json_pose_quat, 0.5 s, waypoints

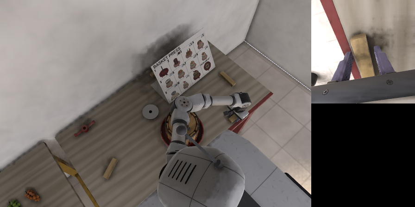R 353 -559 751, 0 0 -100, 100 -3 0, 44. Base. Camera 143 94 2147, 38 -23 -90, -63 -77 -8
{"arm": {"position": [0.353, -0.559, 0.751], "rotation": [0.001, 0.718, 0.697, 0.002], "gripper": 0.044}, "base": [0.000, 0.000, 0.000]}

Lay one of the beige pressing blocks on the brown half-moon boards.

{"arm": {"position": [0.352, -0.560, 0.747], "rotation": [0.002, 0.717, 0.697, 0.002], "gripper": 0.004}}
